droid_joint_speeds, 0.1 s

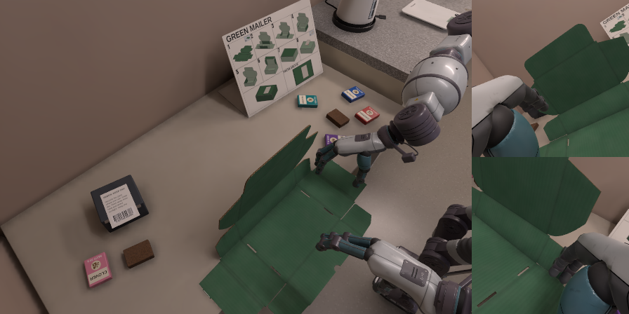R joints 67 6 -97 103 17 -70 93, 467 322 858, -5 25 -97, 95 32 3, 92, tips 21 1 154, 30 115 155, 6 114 155. L joints -36 18 52 132 62 -40 -18, 308 581 970, 45 8 -89, -88 -15 -46, 119, tips 21 24 146, 29 -134 152, 6 -134 153. Torso joints 553. Base. Camera 352 897 1628, 40 -43 -81, -72 -69 0

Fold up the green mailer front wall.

[0.27, -0.10, -0.10, -0.14, 0.46, 0.29, -0.58, 0.23, 0.000, 0.000, 0.000, 0.000, 0.000, 0.000, 0.000, 0.000, 0.000, -0.16, -0.03, -0.15, -0.05, 0.30, 0.19, -0.40, 0.00, 0.000, -0.035, 0.016, 0.000, 0.033, 0.001, 0.000, 0.035, 0.000, -0.003, 0.000, 0.000, 0.00]
